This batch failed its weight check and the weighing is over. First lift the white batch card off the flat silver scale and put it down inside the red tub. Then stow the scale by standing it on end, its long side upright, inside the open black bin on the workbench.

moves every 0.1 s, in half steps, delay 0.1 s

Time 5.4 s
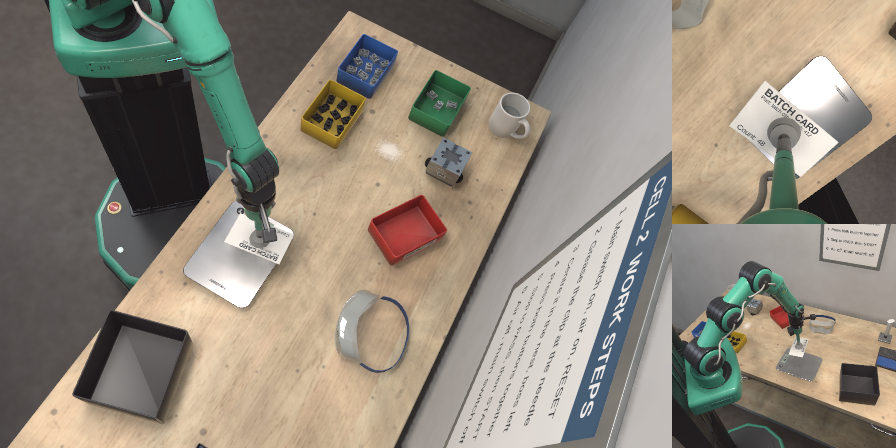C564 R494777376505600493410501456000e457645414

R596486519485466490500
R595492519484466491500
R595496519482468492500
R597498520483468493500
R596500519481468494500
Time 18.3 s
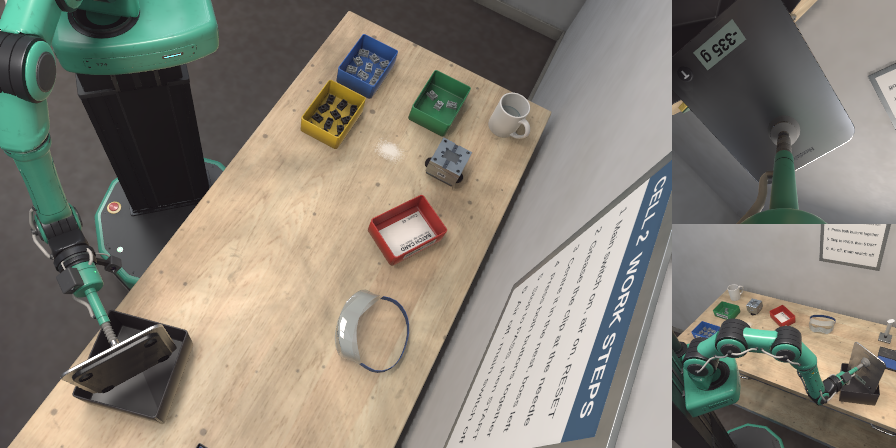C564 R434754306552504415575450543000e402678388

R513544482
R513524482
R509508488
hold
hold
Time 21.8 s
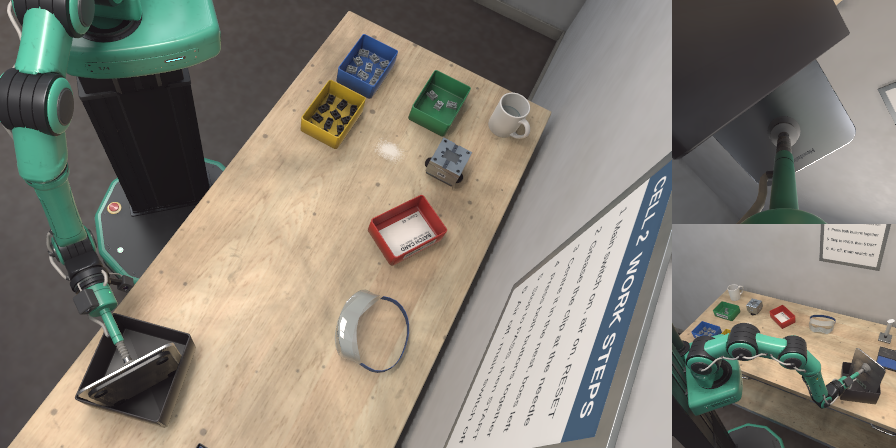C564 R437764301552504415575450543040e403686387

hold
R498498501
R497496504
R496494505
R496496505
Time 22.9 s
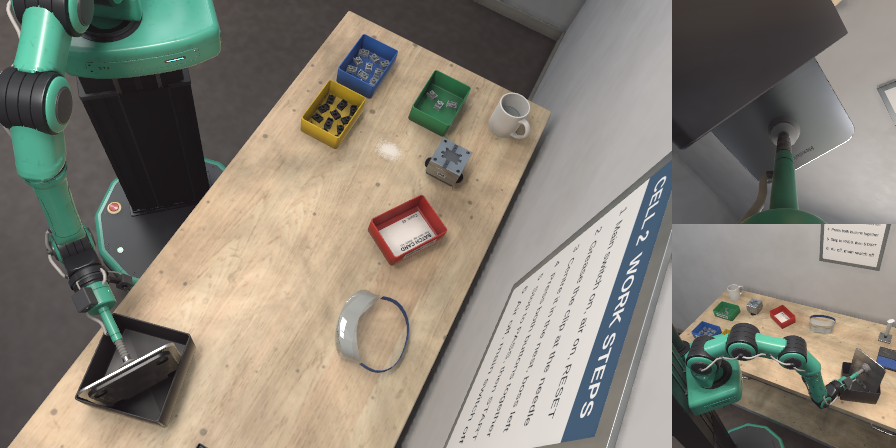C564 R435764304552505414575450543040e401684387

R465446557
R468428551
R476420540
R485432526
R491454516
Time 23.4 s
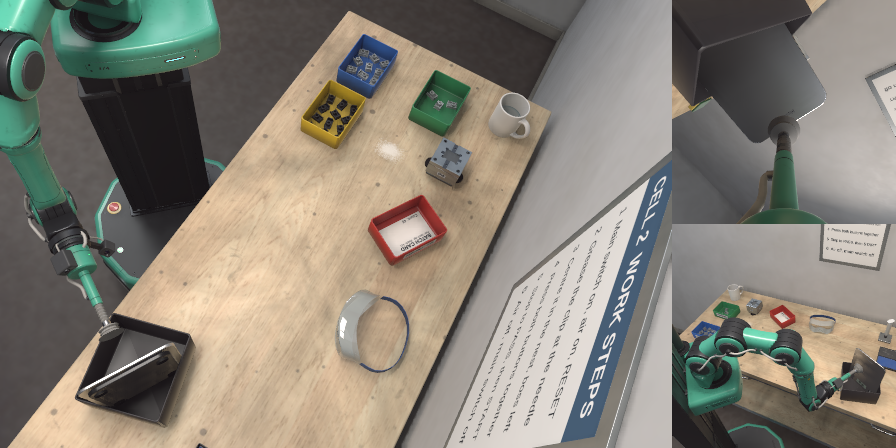C564 R428748316551505414576450542040e396666393

R494476510
hold
hold
hold
hold
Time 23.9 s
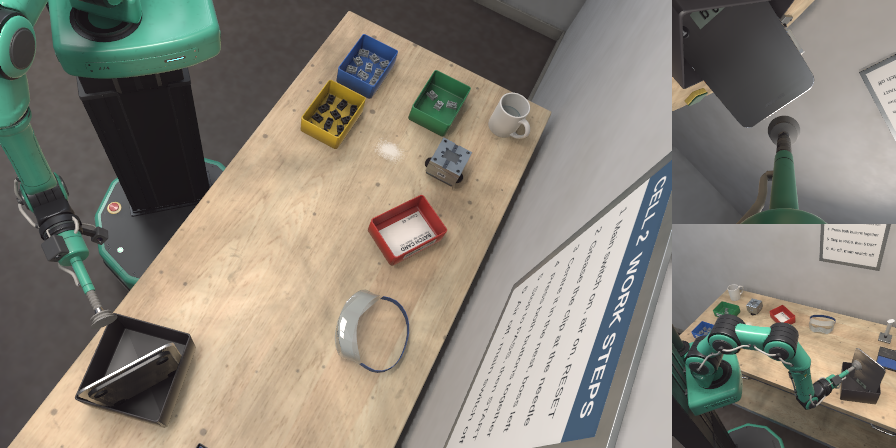C564 R427744318552505414575450543040e395663395

hold
hold
hold
hold
hold
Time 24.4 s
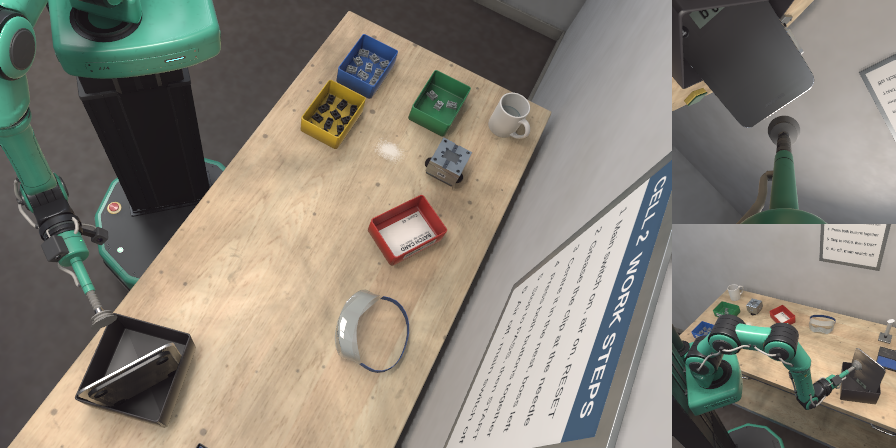C564 R427744318552504414575450543040e395663394

hold
hold
hold
hold
hold
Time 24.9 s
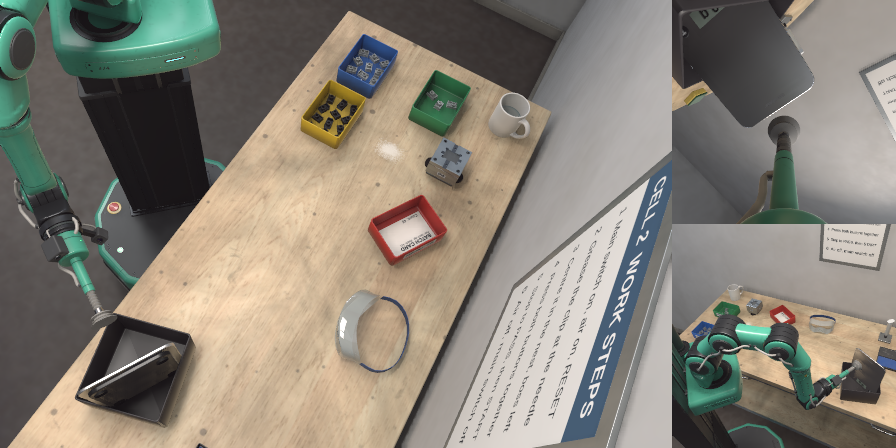C564 R427744318552504414575450543040e395663394

done
